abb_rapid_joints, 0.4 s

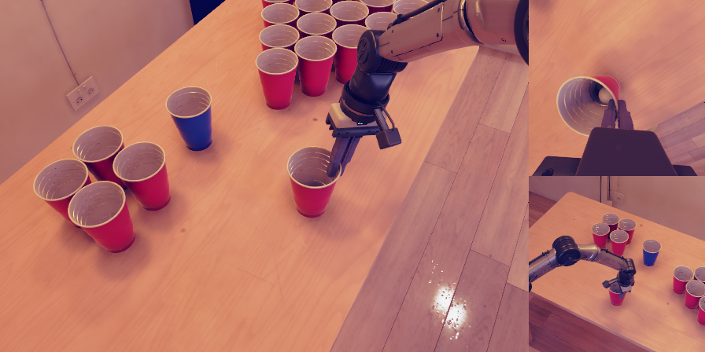R joints -6 36 21 76 16 47 -5, 507 104 95, 0 20 -98, 0 -98 -20, 4. Camera 69 307 674, 62 -11 -78, -23 -97 -5
MoveAbsJ [-6.3,36.0,20.9,76.2,15.9,46.9,-4.7], vmax, fine, tool0;
g_MoveTo 3.5;

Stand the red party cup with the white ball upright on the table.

MoveAbsJ [-6.2,36.0,21.0,76.2,16.0,46.7,-4.8], vmax, fine, tool0;
g_MoveTo 20.5;
